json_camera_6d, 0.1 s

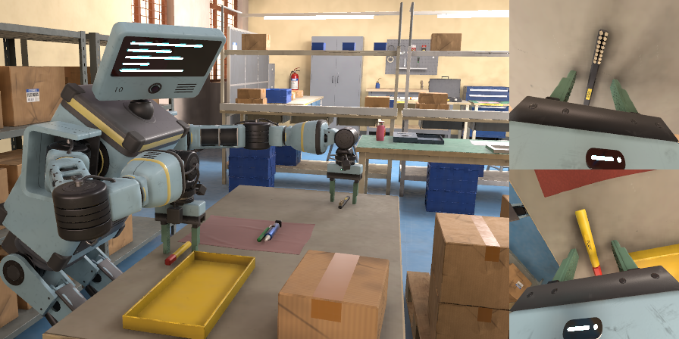R -178 193 1260, -2 98 19, 97 7 -24, 61. L 300 100 1767, -2 98 19, -93 -9 35, 64. Base. Camera 449, 1 -98 -19
{"right": {"position": [-0.178, 0.193, 1.260], "rotation": [0.248, -0.178, 0.952, 0.969, 0.067, -0.239], "gripper": 0.061}, "left": {"position": [0.300, 0.100, 1.767], "rotation": [-0.364, 0.175, -0.915, -0.931, -0.085, 0.354], "gripper": 0.064}, "base": [0.000, 0.000, 0.000]}

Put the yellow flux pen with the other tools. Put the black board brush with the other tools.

{"right": {"position": [-0.178, 0.192, 1.259], "rotation": [0.248, -0.178, 0.952, 0.969, 0.065, -0.240], "gripper": 0.021}, "left": {"position": [0.300, 0.100, 1.767], "rotation": [-0.363, 0.174, -0.915, -0.931, -0.085, 0.354], "gripper": 0.024}, "base": [0.000, 0.000, 0.000]}
